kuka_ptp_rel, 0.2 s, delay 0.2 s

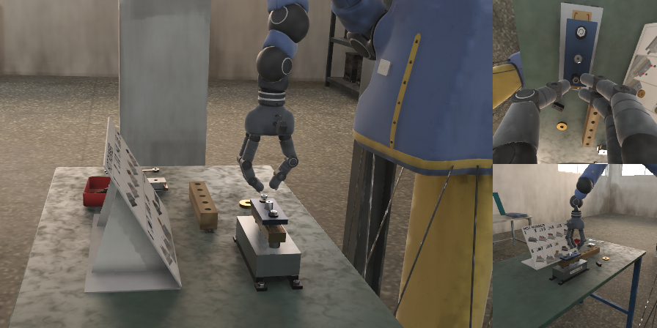R joints 134 -10 -134 109 -29 27 -144, 615 187 179, 0 0 -100, 99 -16 0, 16, tips 0 -20 176, 15 19 178, -15 18 178. Torso joints 725. Base. Camera 1184 1356 604, -39 -88 -29, -92 39 5

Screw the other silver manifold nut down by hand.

PTP_REL {A1 -1.39, A2 0.46, A3 0.72, A4 -0.04, A5 -1.58, A6 -1.00, A7 -0.57}
GRIP(8.5)
SET_thumb({thumb_x 0.0, thumb_y 4.2, thumb_z 0.1})
SET_index({index_x 0.0, index_y -4.4, index_z 0.1})
SET_middle({middle_x 0.0, middle_y -3.9, middle_z 0.1})
